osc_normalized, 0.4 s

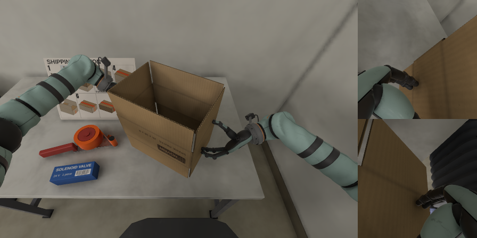R 379 -96 226, 21 95 23, -61 31 -73, 81, tips 13 -9 103, 18 83 105, 3 90 105. L 523 153 224, -67 -67 -32, -66 33 68, 81, tips 12 10 103, 17 -84 105, 4 -89 106. Base. Head 0 45. Camera 122 -2 620, 64 0 -77, 0 -100 0

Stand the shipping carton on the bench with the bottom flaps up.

[0.000, 0.000, 0.000, 0.000, 0.000, 0.000, -0.69, 0.000, 0.000, 0.000, -0.006, -0.007, -0.002, 0.000, 0.000, 0.000, 0.000, 0.000, 0.000, 0.000, 0.000, 0.000, -0.73, 0.000, 0.000, 0.000, 0.000, 0.000, 0.000, 0.000, 0.000, 0.000, 0.000, 0.079, 0.003, 0.000, 0.000]
